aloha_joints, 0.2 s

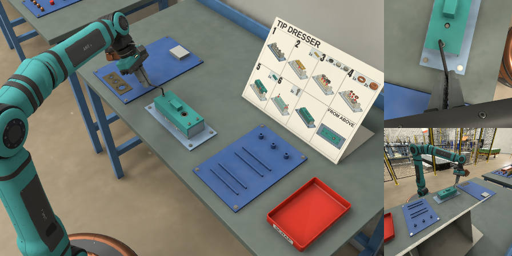R joints -12 0 103 -24 82 -78, 645 27 100, 2 -41 -91, -100 -7 1, 4. Camera -177 -740 1018, 56 40 -72, 52 -85 -7
[-0.202, -0.001, 1.797, -0.425, 1.424, -1.365, 0.03]

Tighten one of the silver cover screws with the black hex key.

[-0.181, 0.074, 1.715, -0.390, 1.526, -1.118, 0.00]
